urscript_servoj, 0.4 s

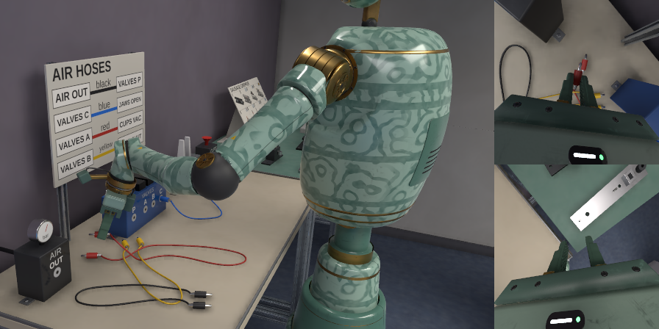R joints -20 66 4 128 71 -94 71, 338 -428 149, 30 -16 -94, -17 -98 11, 34. L joints 19 54 -23 90 66 -91 86, 451 489 83, 24 22 -95, 68 -73 0, 14. Torso joints 433. Base. Camera -381 1147 625, 52 -79 -32, -82 -56 6
servoj([-0.3478, 1.1553, 0.0778, 2.2296, 1.2391, -1.6372, 1.2459]) # right
rq_move(176) # right
servoj([0.3235, 0.9419, -0.4041, 1.5751, 1.1560, -1.5858, 1.5040]) # left
rq_move(224) # left
set_torso([0.433])
set_base([0.000, 0.000, 0.0000])

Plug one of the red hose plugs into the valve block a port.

servoj([0.3688, 0.8845, -0.4870, 1.8219, 1.2056, -1.7368, 1.5417]) # left
rq_move(254) # left
set_base([0.000, 0.000, -0.0001])
